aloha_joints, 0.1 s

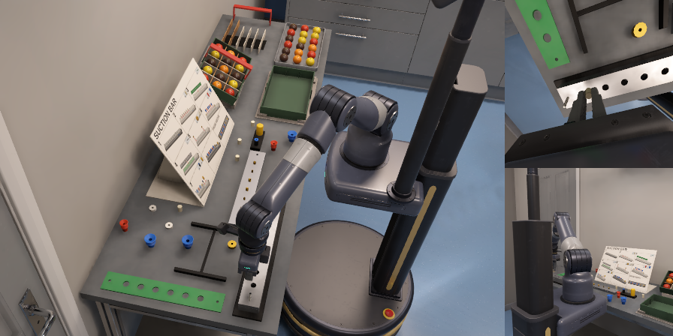R joints -63 62 49 0 69 63, 334 546 85, 0 -1 -100, 1 -100 1, 13. Torso joints 554. Base. Camera 227 1280 1213, 11 -70 -71, -98 -20 5
[-1.107, 1.079, 0.859, -0.005, 1.207, 1.101, 0.12, 0.554, 0.000, 0.000, 0.000]

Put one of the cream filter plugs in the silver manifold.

[-1.115, 1.099, 0.841, -0.002, 1.199, 1.108, 0.06, 0.554, 0.000, 0.000, 0.000]
